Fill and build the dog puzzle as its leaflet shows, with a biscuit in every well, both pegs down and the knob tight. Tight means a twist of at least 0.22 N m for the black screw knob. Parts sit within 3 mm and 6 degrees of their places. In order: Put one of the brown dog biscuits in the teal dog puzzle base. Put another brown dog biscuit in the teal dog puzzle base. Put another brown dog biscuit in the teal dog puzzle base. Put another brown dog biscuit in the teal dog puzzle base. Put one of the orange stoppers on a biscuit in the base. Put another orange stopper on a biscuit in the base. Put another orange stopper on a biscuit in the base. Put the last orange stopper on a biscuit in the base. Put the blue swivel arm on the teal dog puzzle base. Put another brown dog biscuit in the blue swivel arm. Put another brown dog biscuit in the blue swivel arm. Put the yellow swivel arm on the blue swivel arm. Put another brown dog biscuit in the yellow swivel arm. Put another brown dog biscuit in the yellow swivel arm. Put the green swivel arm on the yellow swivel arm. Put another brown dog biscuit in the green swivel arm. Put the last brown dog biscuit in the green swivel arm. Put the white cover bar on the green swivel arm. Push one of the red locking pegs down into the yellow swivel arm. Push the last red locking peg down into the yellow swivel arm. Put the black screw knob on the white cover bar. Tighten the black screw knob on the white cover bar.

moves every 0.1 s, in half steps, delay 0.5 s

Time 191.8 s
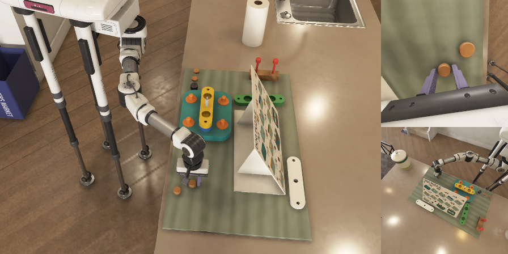C550 R508804438500600500400500507037e447751504

R500500500500500500497
hold
hold
hold
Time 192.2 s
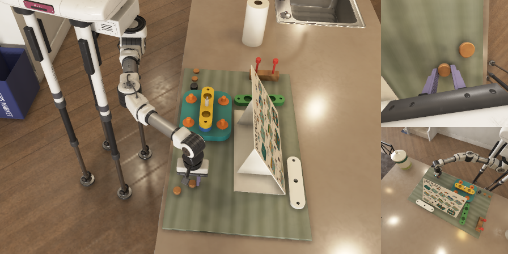C550 R508804438500600500400500507031e447751504

hold
hold
R498500499
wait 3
R500478500
R504452502
R508430515
R509424534
R510438558
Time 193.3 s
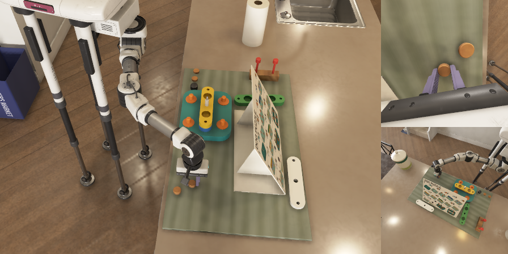C550 R508804437500600500400500507029e447751504

R515456578
R517466588
R518466593
R517468595
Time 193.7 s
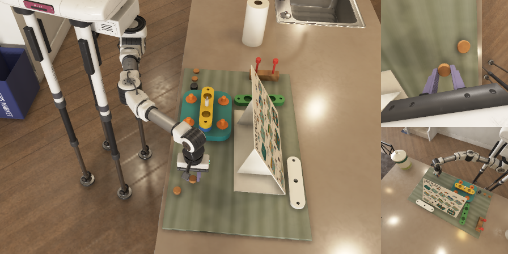C550 R509795439500600500400500507029e448746505

R517468595
R518472593
R517476595
R516486597
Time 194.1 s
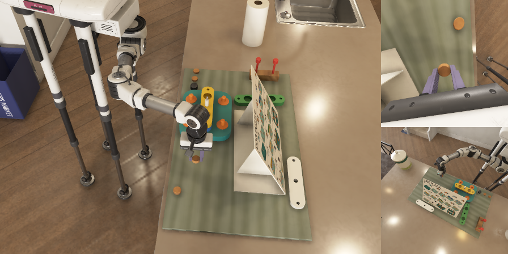C550 R512783454500600500400500507029e438740506

R518496598
R519504596
R518506593
R517508588
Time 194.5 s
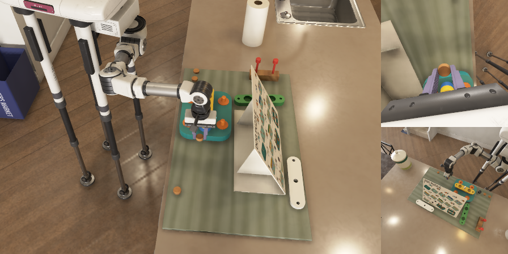C550 R515777475500600500400500507029e432736507

R514512576
R511522547
R507530517
R501522503
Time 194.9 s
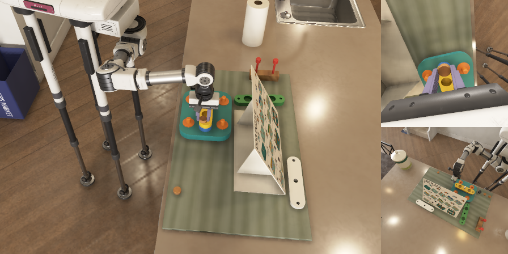C550 R519775496500600500400500507029e430733508

R500508500
hold
hold
hold
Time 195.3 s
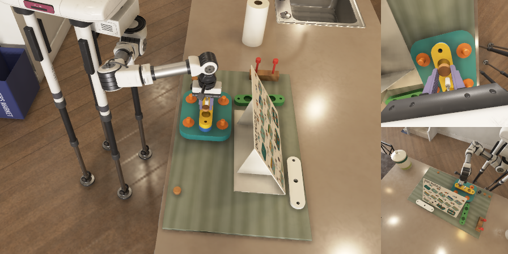C550 R522778512500600500400500507029e432733508

R501510498
R503520499
R503524499
R501520498
R500512500
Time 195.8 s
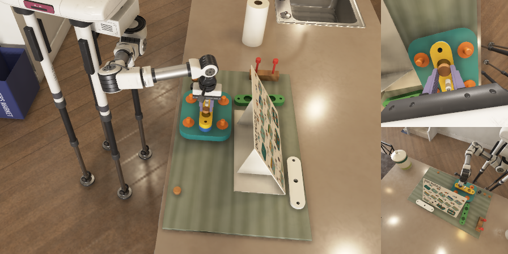C550 R522781512500600500400500507029e432735507

R500504500
hold
hold
R500500500499500502515
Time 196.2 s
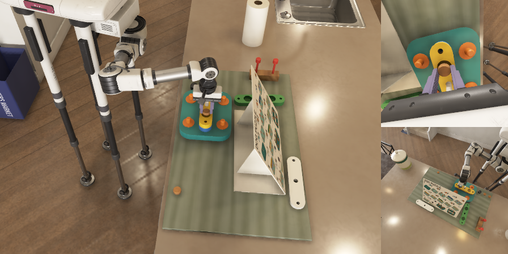C550 R522784512500600501400500507029e432736507

hold
R500500500500500500500
hold
hold
hold
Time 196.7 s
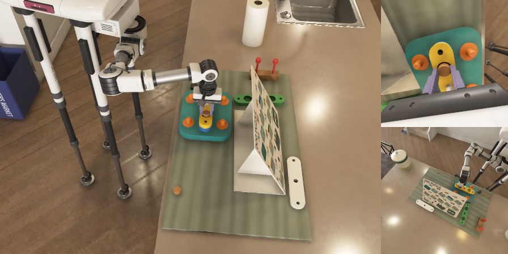C550 R522786512500600500400500507029e432737507

hold
hold
R500476500
R501450503
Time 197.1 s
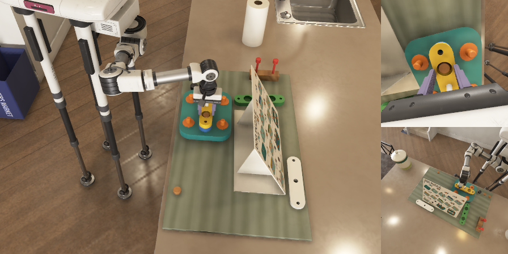C550 R522786512500600500400500507044e433737507

R501428516
R500422534
R498444563
R500476586500500500505
R502494598
R501500600e519476508
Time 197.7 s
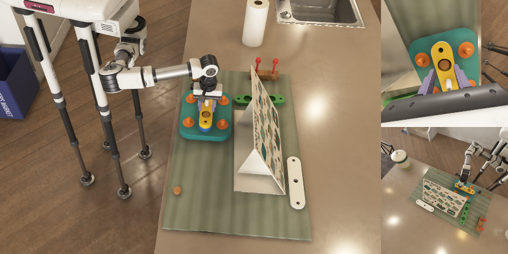C550 R522779512500600500400500507044e433734507

R498506601e520476509
R496512602
R489522598e531506496
R482530594e535526489
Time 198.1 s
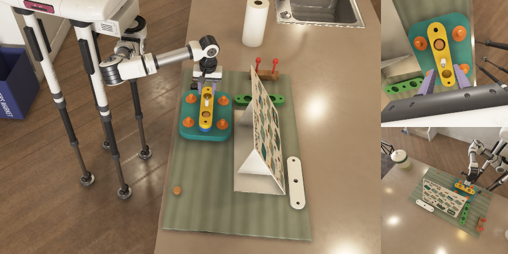C550 R522769527500600500400500507044e434727510

R478536593e532518495
R475540591502500501503
R474542588
R476544584e555524495
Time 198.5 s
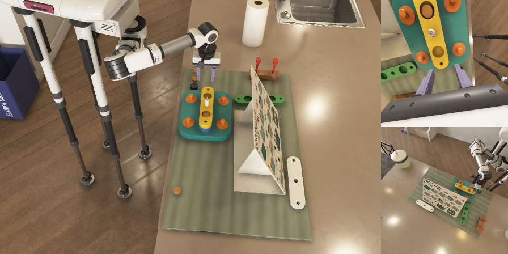C550 R521770549500600499400500507049e439722511

R477554574e558538492
R481568558502500501497
R489576533
R497576510
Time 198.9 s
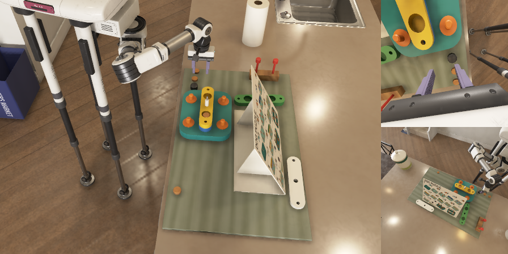C550 R516779570500600500400500507049e447725511

R500564500501500498500
R500544500
R501522503
hold
